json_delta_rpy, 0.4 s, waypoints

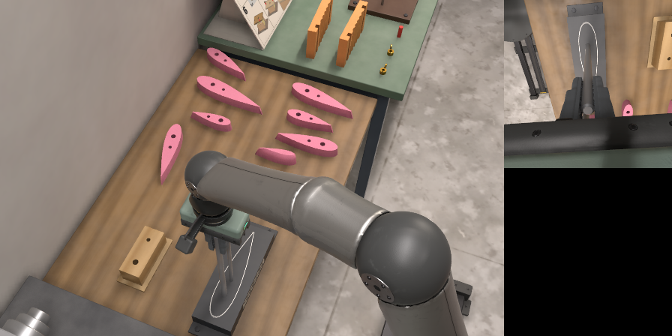R 492 -151 1019, 0 0 -100, 100 0 0, 11. Base. Camera 221 300 1985, 24 -53 -81, -92 -38 -2

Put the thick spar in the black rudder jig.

{"arm": {"position": {"x": 0.9, "y": 0.2, "z": -10.7}, "rotation": {"roll": 0.1, "pitch": 0.0, "yaw": 0.1}, "grip": 0.00}}
